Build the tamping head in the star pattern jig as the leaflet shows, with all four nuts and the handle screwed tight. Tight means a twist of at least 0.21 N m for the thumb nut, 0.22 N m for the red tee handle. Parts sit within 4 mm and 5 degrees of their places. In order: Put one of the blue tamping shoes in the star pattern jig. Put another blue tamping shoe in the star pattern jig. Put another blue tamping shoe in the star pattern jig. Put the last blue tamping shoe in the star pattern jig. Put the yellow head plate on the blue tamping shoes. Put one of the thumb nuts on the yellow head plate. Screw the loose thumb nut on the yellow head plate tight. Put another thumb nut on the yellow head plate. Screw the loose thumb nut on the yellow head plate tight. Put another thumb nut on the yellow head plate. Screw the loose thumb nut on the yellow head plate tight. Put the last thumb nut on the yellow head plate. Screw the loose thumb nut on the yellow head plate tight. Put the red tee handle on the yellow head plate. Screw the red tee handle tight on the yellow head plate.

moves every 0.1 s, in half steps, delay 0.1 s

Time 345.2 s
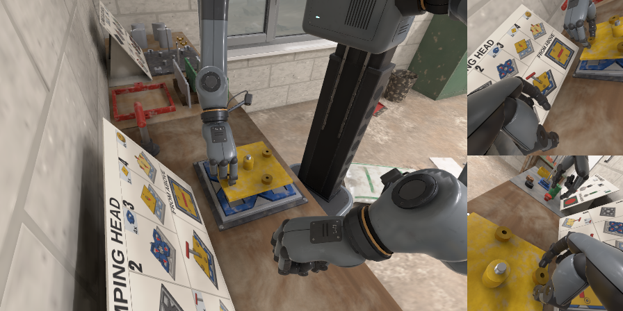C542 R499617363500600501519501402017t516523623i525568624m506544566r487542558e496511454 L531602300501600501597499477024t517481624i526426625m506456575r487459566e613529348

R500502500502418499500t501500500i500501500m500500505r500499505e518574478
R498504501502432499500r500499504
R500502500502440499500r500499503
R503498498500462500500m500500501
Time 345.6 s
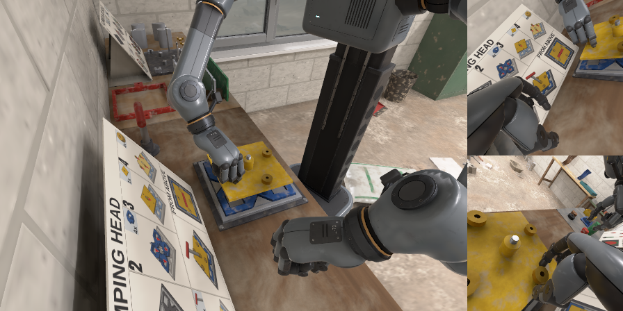C542 R498617363499600501577501437018t517522623i526570625m506544574r487541565e501525448 L531602300501600501597499477024t517481624i526426625m506456575r487459566e613529348

R504498499m500500501
hold
hold
hold
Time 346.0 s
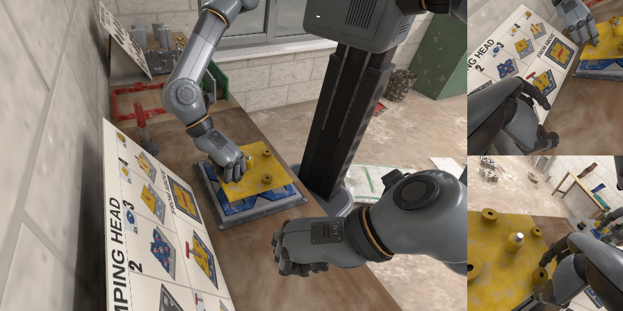C542 R498617363499600501584501446018t517522623i526570625m506544575r487540566e505532446 L531602300501600501597499477024t517481624i526426625m506456575r487459566e613529348

hold
R502500499502504499500t500504500i500495500
R500500500500508500500t500510500
R500500503500518500500i500494500e477476513
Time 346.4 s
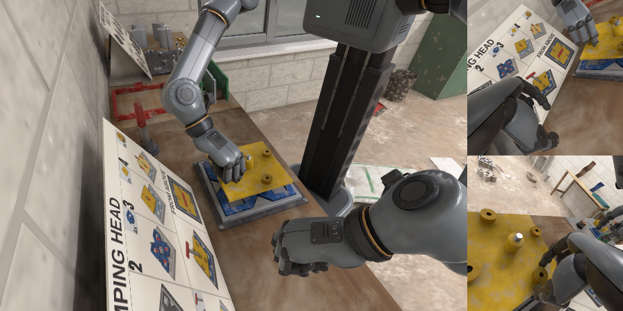C542 R498617362500600502583501444015t517524623i525568625m506544575r487540566e505532446 L531602300501600501597499477024t517481624i526426625m506456575r487459566e613529348

R498498501500532500500t500498500i500494500
R498500501500556500500t501504499i499492498m500500499
R500500503500580500500t502511497i499486495m500500497r500500497
R498498504498594501500t503519495i499482493
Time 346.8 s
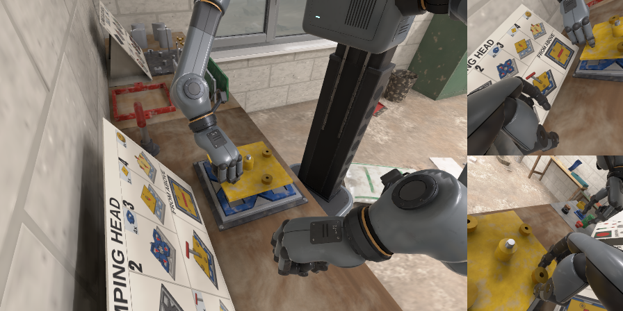C542 R498617363500600502560502420012t516526624i525565625m506544574r487540566e499523450 L531602300501600501597499477024t517481624i526426625m506456575r487459566e613529348

R501498504498602501500m500500497r500500497
R502498503499606498500t505520495i499483494m500500497r500500497
R502498503499606498500m500500497r500500497
R504498502498606501500m500500497e523482477
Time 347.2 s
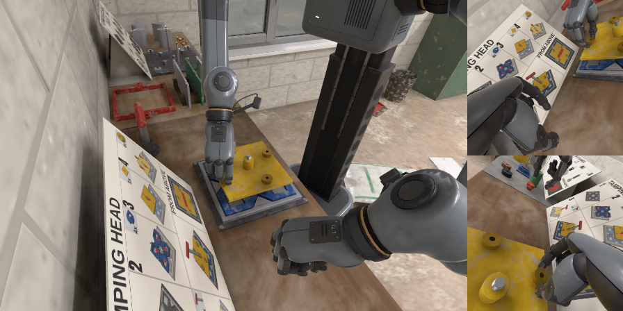C542 R499617363502600501486501401009t514527623i525563625m506544570r487540562e495511454 L530602300501600501597499477024t517481624i526426625m506456575r487459566e613529348

R504498502500608503500t507519495m500500497r500500497e512522483
R505498503503606500500
R506498501503606500500m500500497r500501497 L502500499
R508498497501608502500
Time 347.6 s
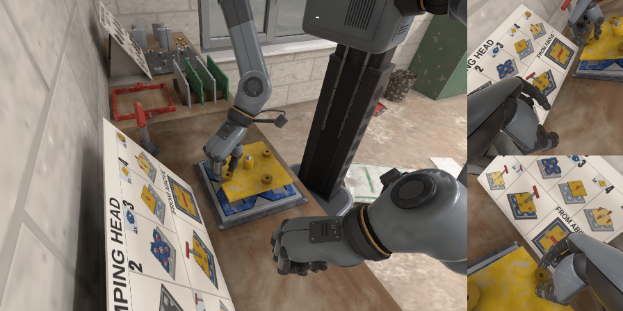C542 R499617363502600499418502442009t514527624i525562625m506544567r487540559e499512450 L530602300501600501597499477024t517481624i526426625m506456575r487459566e613529348

R508498497501608502500e563548450
R506498495501602502500t508519495m500501498r500501499e571556448
R507498492501596502500e579566455
R506498495500576500500e566562468 L497500500
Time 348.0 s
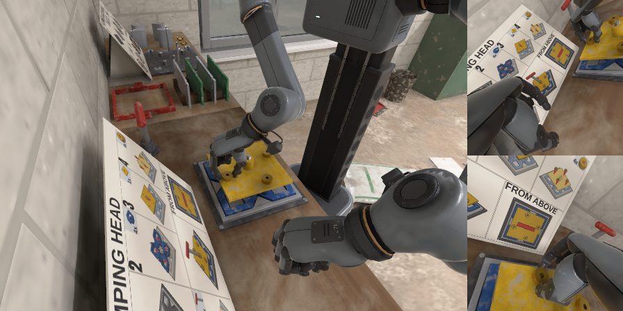C542 R500617363501600499400501509009t513527623i525563625m506544565r487541557e512522440 L531602300501600501597499477024t517481624i526426625m506456575r487459566e613529348

R503498495498540501500
hold
R501498494t509518494i499482493r500501500
hold
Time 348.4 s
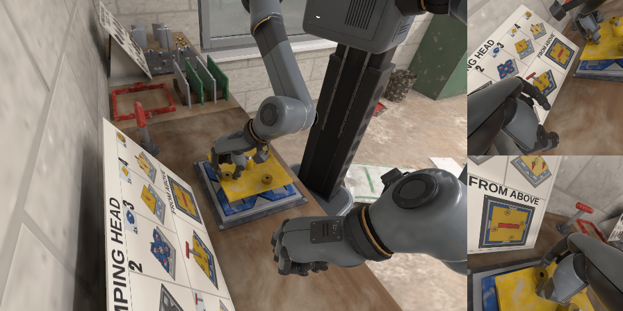C542 R500617363501600499410501543009t514528623i525564625m506545564r487542557e520530436 L531602300501600501597499477024t517481624i526426625m506456575r487459566e613529348

R500500500500500500500 L502502499
R499500498
hold
hold
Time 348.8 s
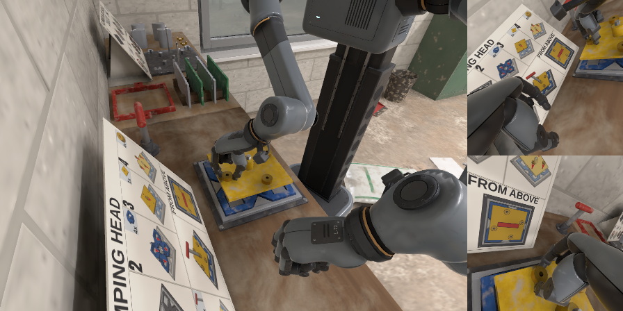C542 R501618363500600499410501543010t517528623i525564625m506545564r486543557e520530436 L531602300501600501597499477024t517481624i526426625m506456575r487459566e613529348

R499498493499494498500t504512497i499488496
R500498490497482500500t501503499i500497499
R497498490497450500500t500499500i500501500
R495498491499418498500t500498500
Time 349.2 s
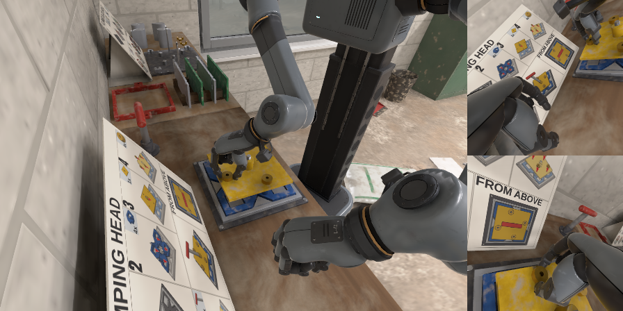C542 R501617363500600499405501533011t516528623i525566625m506545564r486543557e518529437 L531602300501600501597499477024t517481624i526426625m506456575r487459566e613529348

R495498494500404500500t501498500i500501500e436442538
R497500500500404500500t501498500i500502500e442444543
R497500502499402498500t501496500i501504500m500499503r500499502
R497502500500402497500m500500506r500498506e450466550
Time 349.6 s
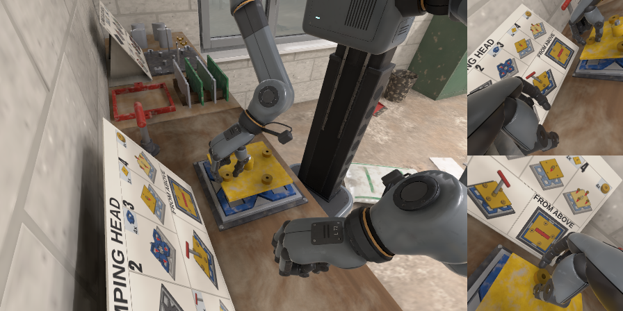C542 R500617362500600500404500472014t516525623i525567625m506545564r486543557e505518444 L531602300501600501597499477024t517481624i526426625m506456575r487459566e613529348

R497504500500404497500m500500506r500497507
R496502498499404498500t500499500i500501500m500500506r500498506e464488541 L497500500
R498502497499402498500t500501500m500500505r500500504 L500500500
R500500497500402497500t500501500m500499504r500500503
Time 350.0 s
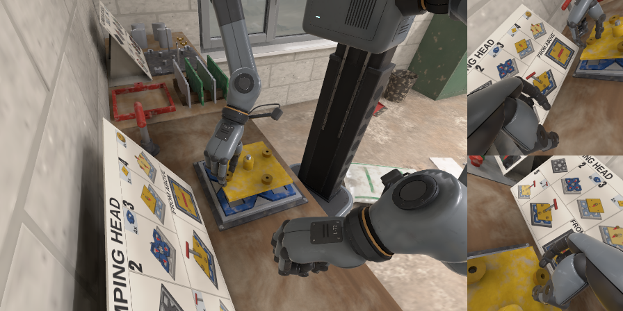C542 R500617363501600501448501415019t517522623i526570625m506544570r487540563e496513454 L531602300501600501597499477024t517481624i526426625m506456575r487459566e612529348

R499502498500402497500m500500503
R498500497499402498500
R499498496499402498500e520526474
R501498494499404498500e515556478
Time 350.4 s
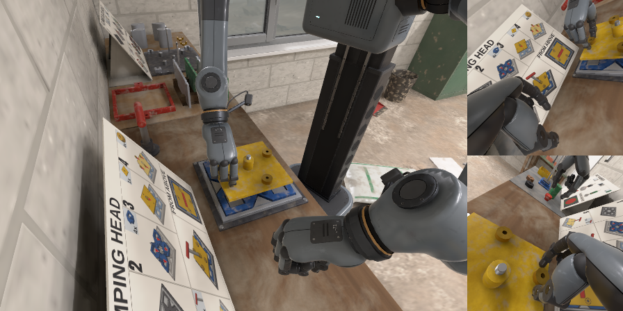C542 R499617363500600502519502402018t517522623i526570625m506544575r487540566e496511453 L531602300501600501597499477024t517481624i526426625m506456575r487459566e613529348

R498502501502418499500
R498502501502432499500
R500500500500440500500
R503498500500460500500
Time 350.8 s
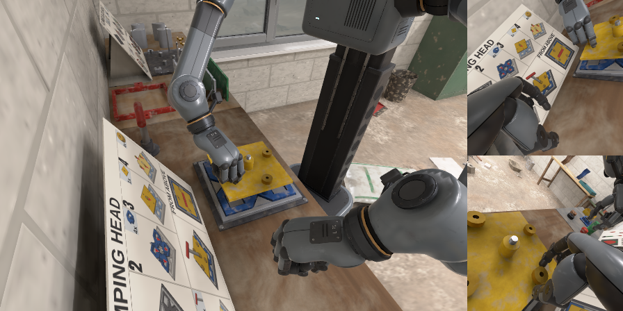C542 R498617363500600502577501436018t517522623i526570625m506544575r487540566e501524448 L531602300501600501597499477024t517481624i526426625m506456575r487459566e613529348

hold
hold
R500500500500500500500
hold
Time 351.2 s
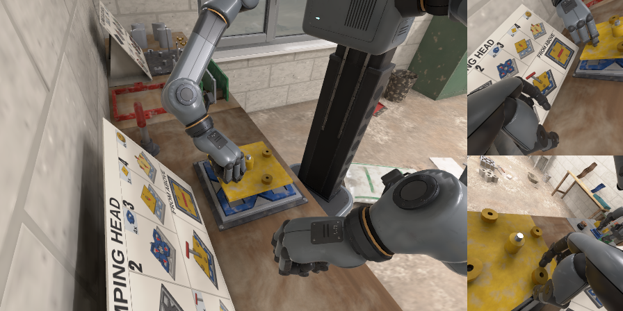C542 R498617363499600502584501446018t517522623i526570625m506544575r487540566e505531446 L531602300501600501597499477024t517481624i526426625m506456575r487459566e613529348

hold
R500500500500504500500t500501500i500498500e495502507
R500500500500510500500t500507500i500495500e489496509
R497500502500520500500t500510500e477482513
